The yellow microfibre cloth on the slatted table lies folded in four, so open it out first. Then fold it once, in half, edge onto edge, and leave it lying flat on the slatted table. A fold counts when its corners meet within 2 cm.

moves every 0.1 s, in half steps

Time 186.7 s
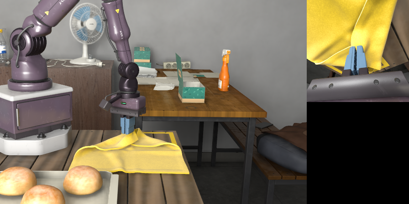C514 R485589527500600500409500542002e461470517

hold
hold
hold
hold
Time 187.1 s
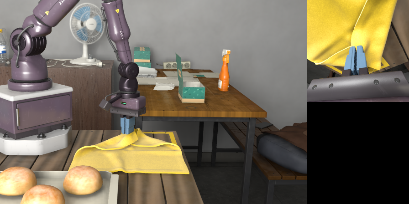C514 R485589527500600500409500542002e461470517

hold
hold
hold
hold
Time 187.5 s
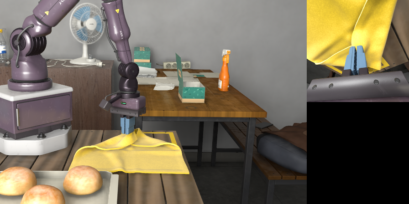C514 R485589527500600500409500542002e461470517

hold
hold
hold
hold
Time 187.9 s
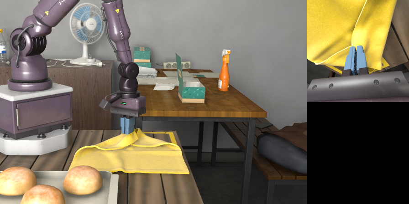C514 R485589527500600500409500542002e461470517

hold
hold
hold
hold
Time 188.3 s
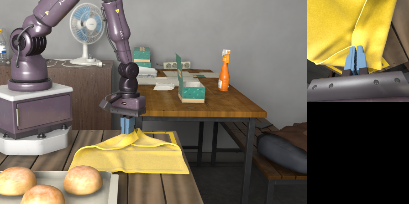C514 R485589527500600500409500542002e461470517

hold
hold
hold
hold
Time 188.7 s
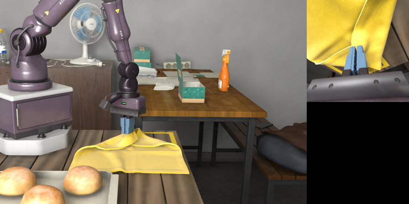C514 R485589527500600500409500542002e461470517

hold
hold
hold
hold
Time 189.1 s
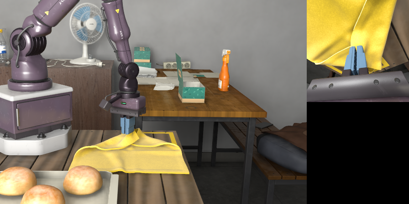C514 R485589527500600500409500542002e461470517

hold
hold
hold
hold
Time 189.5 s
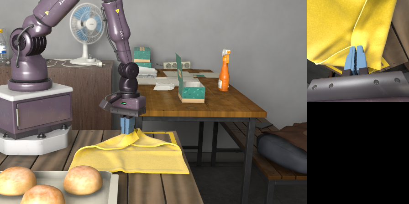C514 R485589527500600500409500542002e461470517

hold
R476478520493494506500
R451458538488490509500
R437458547484486512500
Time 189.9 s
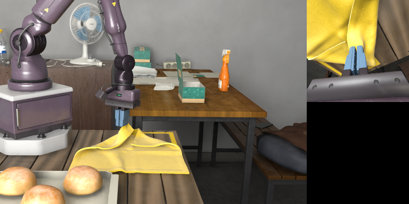C514 R478583532496600494407499538002e457465522

R431472548483486514500
R427488549483484516500
R427502549484484518500e496498575
R432520546485486516500
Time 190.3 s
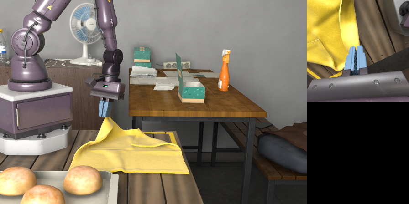C514 R463582542486597480404492527002e454462537

R439536540487488513500
R450544532490490512500
R461544527494494510500e532542550
R472544521497496505500e528542543
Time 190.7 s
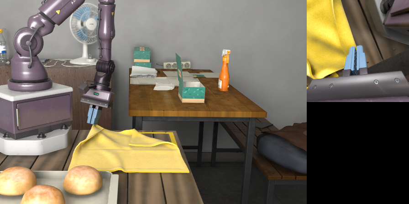C514 R453591549480594473403486522002e460470551

R481538515499498504500e522536534
R492522508
hold
hold
hold
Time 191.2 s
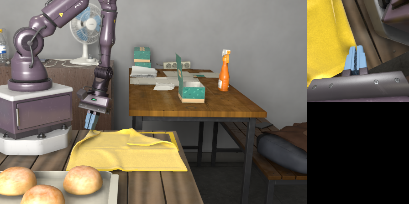C514 R451595550479594472404485522002e463475556

hold
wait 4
R500498500500500500523
hold
R498498500
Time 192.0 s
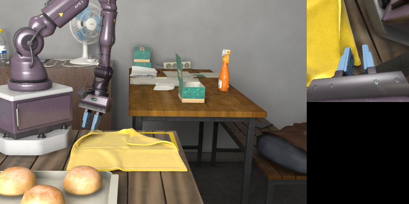C514 R451595550479594473404485522021e463474556

R498494500502498500500
R498476502505492503500
R502456502508486508500
R512446497511482512500
